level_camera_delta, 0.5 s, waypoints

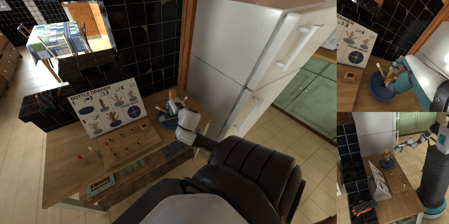R 6 524 470, -23 91 35, -15 -39 91, 36, tips 15 21 124, 24 72 125, 6 72 125, -10 40 66, -21 39 59. Base. Head -42 48. Camera 777, 0 75 66, 100 0 0

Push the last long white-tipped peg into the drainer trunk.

R393549468491434480501t500500500i500500500m500501500r500500500l500500500 B500500500 E500500
